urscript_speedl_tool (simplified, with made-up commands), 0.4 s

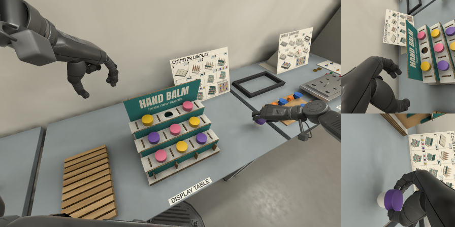R 485 552 440, 16 88 45, -94 0 33, 43, tips 15 18 124, 24 76 125, 7 75 125, -10 40 59, -21 39 54. L -185 209 275, -19 98 9, -61 -4 -79, 57, tips 15 -11 124, 24 -83 125, 6 -83 125, -10 -41 66, -21 -40 60. Base. Head 4 49. Camera 1474, 0 75 66, 100 0 0

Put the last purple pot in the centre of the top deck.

right: speedl(in_tool([-0.020, 0.000, -0.038, 0.00, 0.00, 0.00]), a=5)
right: rq_move(181)
right: set_thumb([0.000, 0.000, 0.000])
right: set_index([0.000, 0.000, 0.000])
right: set_middle([0.000, 0.000, 0.000])
right: set_ring([0.000, 0.002, -0.003])
right: set_little([-0.001, 0.003, -0.003])
left: speedl(in_tool([0.000, 0.000, 0.000, 0.00, 0.00, 0.00]), a=5)
left: rq_move(105)
left: set_thumb([0.000, 0.000, 0.000])
left: set_index([0.000, 0.000, 0.000])
left: set_middle([0.000, 0.000, 0.000])
left: set_ring([0.000, 0.000, 0.000])
left: set_little([0.000, 0.000, 0.000])
set_base([0.000, 0.000, 0.000])
set_head([0.00, 0.00])
